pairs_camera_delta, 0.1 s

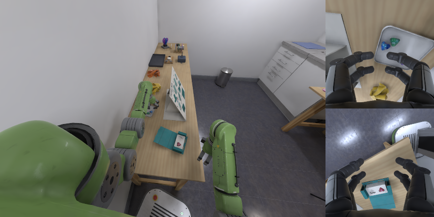R 245 262 628, 0 68 73, -57 60 -56, 72, tips 18 -44 146, 18 44 146, -18 44 147, -18 -44 147. L -91 -12 933, 9 52 85, -100 3 9, 25, tips 18 21 131, 18 -20 131, -18 -20 131, -18 20 130. Base. Head 24 47. Camera 737, 0 -68 -74

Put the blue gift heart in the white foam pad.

R: position x=+0 y=+0 z=+0 grip=+1 thumb thumb_x=+0 thumb_y=-1 thumb_z=+0 index index_x=+0 index_y=+0 index_z=+0 middle middle_x=+0 middle_y=+1 middle_z=+0 ring ring_x=+0 ring_y=+0 ring_z=+0 | L: position x=+2 y=+3 z=+0 rotation rx=-4.5 ry=-12.3 rz=-18.5 grip=+8 thumb thumb_x=+0 thumb_y=+4 thumb_z=+0 index index_x=+0 index_y=-5 index_z=+0 middle middle_x=+0 middle_y=-5 middle_z=+0 ring ring_x=+0 ring_y=+5 ring_z=+0 | base forward=+0 left=+0 turn_left=+0.0
